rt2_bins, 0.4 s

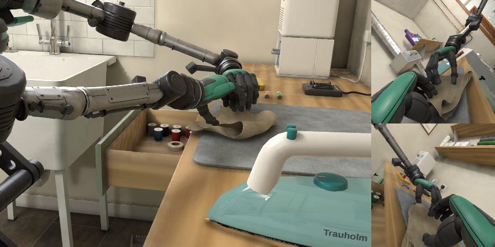R 564 169 216, 34 54 -77, 42 65 63, 40, tips 15 19 125, 21 74 125, 4 74 125, -12 75 121, -28 76 109. L 593 230 207, 17 -65 -74, -18 72 -67, 22, tips 15 -28 125, 21 -65 126, 4 -66 125, -13 -66 122, -28 -69 109. Camera 607 -719 471, -13 94 -31, 99 15 3

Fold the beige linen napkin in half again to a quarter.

0 128 128 126 128 128 128 148 128 128 127 128 128 128 128 128 128 128 128 128 128 128 128 128 128 129 128 128 128 172 128 129 128 128 128 128 128 128 128 128 128 128 128 128 128
